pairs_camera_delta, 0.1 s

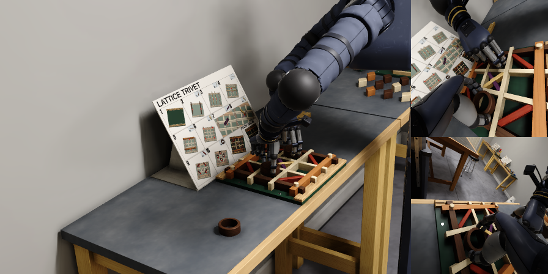R 279 33 1924, 9 92 38, 15 37 -92, 54, tips 15 12 125, 24 81 126, 6 81 125, -10 42 59, -21 40 53. L 195 84 1821, 6 91 41, 16 40 -90, 54, tips 16 -11 125, 24 -81 126, 6 -81 126, -10 -41 60, -22 -41 54. Base. Camera 866, -6 -92 -39

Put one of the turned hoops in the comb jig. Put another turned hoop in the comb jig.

R: position x=+0 y=+2 z=+1 grip=-15 thumb thumb_x=+1 thumb_y=+7 thumb_z=+0 index index_x=+0 index_y=-4 index_z=+0 middle middle_x=+0 middle_y=-3 middle_z=+0 ring ring_x=+0 ring_y=+0 ring_z=+0 little little_x=+0 little_y=+0 little_z=+0 | L: position x=+0 y=+2 z=+1 grip=-15 thumb thumb_x=+0 thumb_y=-6 thumb_z=-1 index index_x=-1 index_y=+4 index_z=-1 middle middle_x=+1 middle_y=+2 middle_z=+0 ring ring_x=+0 ring_y=+0 ring_z=+0 little little_x=+0 little_y=+0 little_z=+0 | base forward=+0 left=+0 turn_left=+0.0
